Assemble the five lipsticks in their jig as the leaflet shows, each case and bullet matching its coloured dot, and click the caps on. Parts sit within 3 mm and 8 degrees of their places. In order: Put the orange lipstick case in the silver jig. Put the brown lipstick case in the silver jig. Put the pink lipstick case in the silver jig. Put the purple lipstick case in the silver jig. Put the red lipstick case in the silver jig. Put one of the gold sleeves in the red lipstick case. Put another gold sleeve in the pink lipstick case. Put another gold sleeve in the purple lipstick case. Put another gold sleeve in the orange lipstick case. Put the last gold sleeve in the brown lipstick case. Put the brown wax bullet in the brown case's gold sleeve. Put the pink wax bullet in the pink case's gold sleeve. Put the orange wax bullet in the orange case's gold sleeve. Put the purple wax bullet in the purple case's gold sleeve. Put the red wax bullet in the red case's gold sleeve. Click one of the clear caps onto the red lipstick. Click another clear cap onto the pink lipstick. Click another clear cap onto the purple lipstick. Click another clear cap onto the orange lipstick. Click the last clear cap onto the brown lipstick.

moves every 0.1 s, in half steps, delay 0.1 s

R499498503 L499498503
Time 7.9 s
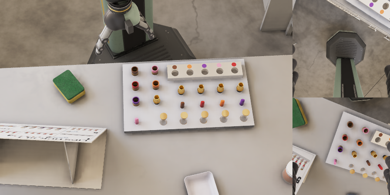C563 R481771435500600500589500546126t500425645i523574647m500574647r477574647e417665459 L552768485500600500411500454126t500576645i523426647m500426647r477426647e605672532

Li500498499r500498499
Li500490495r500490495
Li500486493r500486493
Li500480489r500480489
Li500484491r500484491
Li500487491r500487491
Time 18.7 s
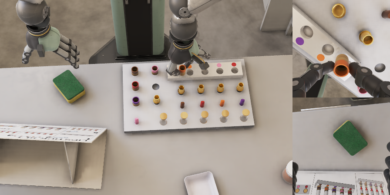C563 R427794434500600500600500503126t500425645i523574647m500574647r477574647e379688483 L526819440503600503424504435018t500519645i523413640m500483646r477413640e585713461

L524512511502496499500
L509510506
L502504503
hold
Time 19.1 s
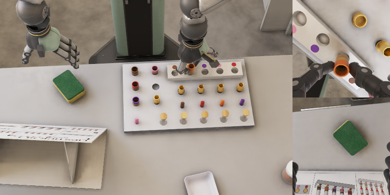C563 R427794434500600500600500502126t500425645i523574647m500574647r477574647e379688483 L531822442503600504426505433018t500519645i523415641m500483646r477415641e590715462

hold
L498500501
L498502501
L500504500
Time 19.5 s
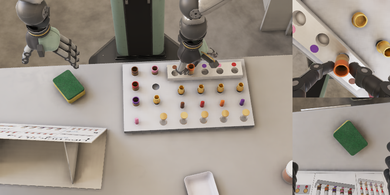C563 R427794434500600500600500503126t500425645i523574647m500574647r477574647e379688483 L531822442504600504426505433018t500519645i523415641m500483646r477415641e590715462

L501504502
L501506502
L499506503498500501500
L499506503
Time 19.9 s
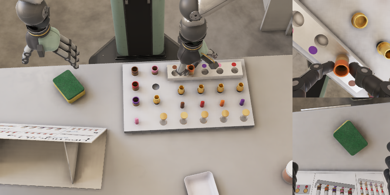C563 R427794434500600500600500503126t500425645i523574647m500574647r477574647e379688483 L531823442503600504426505433018t500519645i523415641m500483646r477415641e590716462

L501508502
L501512502
L501512502
L501510502
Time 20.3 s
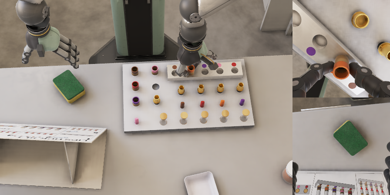C563 R427794434500600500600500502126t500425645i523574647m500574647r477574647e379688483 L531825442503600504426505433017t500519644i523415641m500484646r477415641e589717461

L501506502
L501504502
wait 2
L502502503i500501501r500501501
L502498503
L503494501
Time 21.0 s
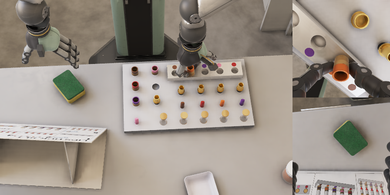C563 R427794434500600500600500503126t500425645i523574647m500574647r477574647e379688483 L531826442503600503426504433017t500518644i523415642m500484646r477415642e590718461

L503492501
hold
hold
Lt500498499i500499499m500504499r500499499
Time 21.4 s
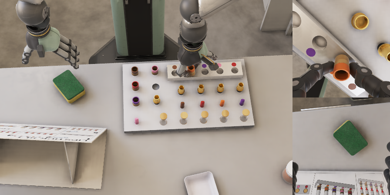C563 R427794434500600500600500503126t500425645i523574647m500574647r477574647e379688483 L531825442503600504426505433017t500519644i523415642m500484646r477415642e590717462

Li500497498r500497498
L499498503i500496497r500496497
L499494503504500507500i500495497r500495497
L500488504511500514500
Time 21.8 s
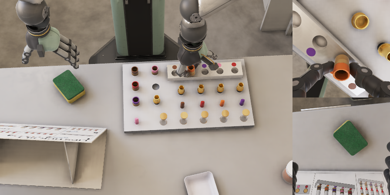C563 R427794434500600500600500503126t500425645i523574647m500574647r477574647e379688483 L531825442503600504426505433017t500519644i523413641m500484646r477413641e590717462

L502494503513500518500
L501502502511500517500
L499502503507500512500
hold
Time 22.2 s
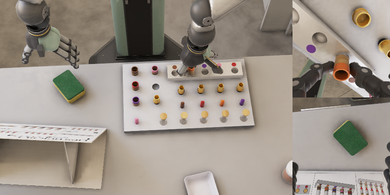C563 R427794434500600500600500503126t500425645i523574647m500574647r477574647e379688483 L531824443491599513426502433017t500519644i523410639m500484646r477410639e597720465

hold
hold
hold
L499500503
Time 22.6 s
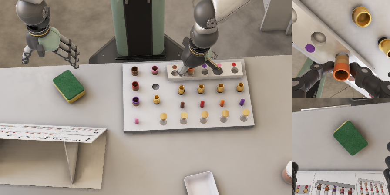C563 R427794434500600500600500502126t500425645i523574647m500574647r477574647e379688483 L531824443490599513426502433017t500519644i523410639m500484646r477410639e597720465

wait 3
L499500503
hold
L499502503
L499504503
L499504503
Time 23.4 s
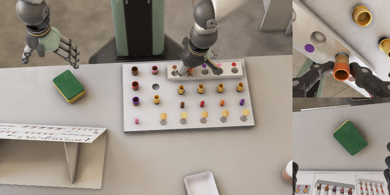C563 R427794434500600500600500503126t500425645i523574647m500574647r477574647e379688483 L531825443490599513426502433017t500519644i523410639m500484646r477410639e597721465

L501504502
L501506502
L501508502
L500512504
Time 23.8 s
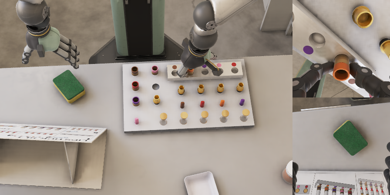C563 R427794434500600500600500503126t500425645i523574647m500574647r477574647e379688483 L531826443490599513426502433017t500519644i523410639m500484646r477410639e596721465

L502514503
L502518503
L500520504m500506499
Lt500498500i500501501r500501501
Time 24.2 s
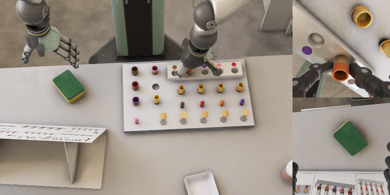C563 R427794434500600500600500503126t500425645i523574647m500574647r477574647e379688483 L530826443490599512426501433017t500518643i523410639m500483646r477410639e596722465

Lt500497500i500503502m500508498r500503502
Li500504502r500504502
hold
L503518505i500503501r500503501
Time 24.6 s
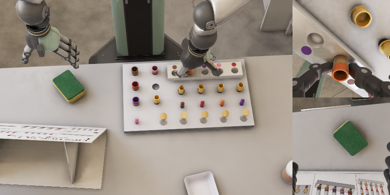C563 R427794434500600500600500503126t500425645i523574647m500574647r477574647e379688483 L530826443490599512426501433017t500517643i523414641m500483645r477414641e596722465

L503516505
L503512505
L502508503
L502506503
hold
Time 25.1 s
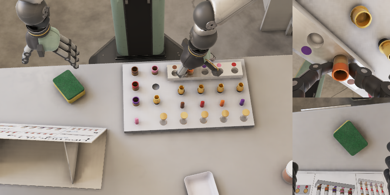C563 R427794434500600500600500502126t500425645i523574647m500574647r477574647e379688483 L530826443490599513426501433017t500517643i523415641m500483645r477415641e597722465

Li500500501r500500501
L500506504
hold
L502504503
L502496503
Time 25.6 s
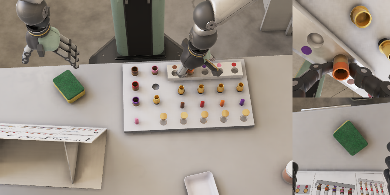C563 R427794434500600500600500503126t500425645i523574647m500574647r477574647e379688483 L530826443490599513426501433016t500517643i523415642m500483646r477415642e597722465

L502488503e496488500
Li500500499m500505499r500500499
L500498504t500498500i500498498m500503500r500498498
L500504504i500496497r500496497
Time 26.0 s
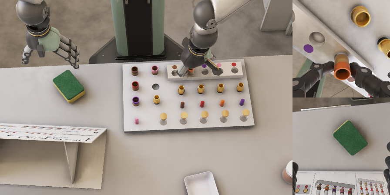C563 R427794434500600500600500503126t500425645i523574647m500574647r477574647e379688483 L530825443490599513426501433016t500518644i523416642m500484646r477416642e596720465

Li500495497r500495497
L501500502t500497499i500496498r500496498
hold
hold
L501492502
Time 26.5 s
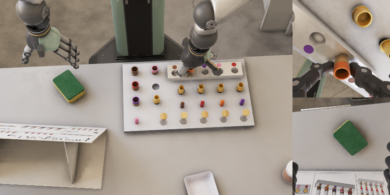C563 R427794434500600500600500502126t500425645i523574647m500574647r477574647e379688483 L531825443490599513426502433017t500518644i523410639m500484647r477410639e596720465

L501488502
hold
L499500503
hold
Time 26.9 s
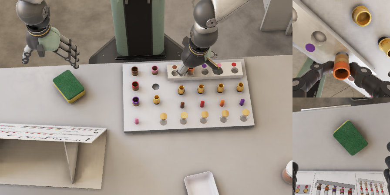C563 R427794434500600500600500503126t500425645i523574647m500574647r477574647e379688483 L531824443490599513426502433017t500518644i523410639m500484647r477410639e597720465

L500502500
hold
hold
hold
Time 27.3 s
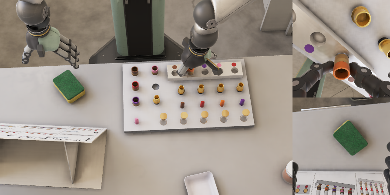C563 R427794434500600500600500502126t500425645i523574647m500574647r477574647e379688483 L531824443490599513426502433017t500518644i523410639m500484647r477410639e596720465

L500500504
hold
L500502504
L502504503
L501504502
